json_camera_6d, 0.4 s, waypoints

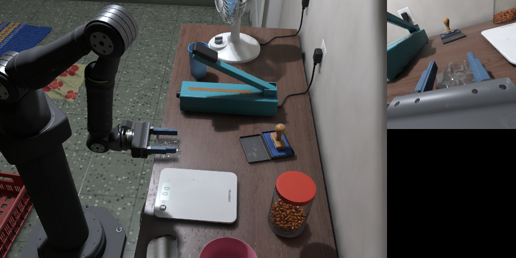R -63 36 1267, 100 3 0, -2 70 -71, 64. Camera 1759, 0 -72 -70
{"arm": {"position": [-0.063, 0.036, 1.267], "rotation": [0.021, -0.714, -0.700, -0.023, 0.700, -0.714], "gripper": 0.064}}

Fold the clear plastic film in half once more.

{"arm": {"position": [-0.063, 0.047, 1.278], "rotation": [0.021, -0.713, -0.700, -0.023, 0.700, -0.714], "gripper": 0.064}}
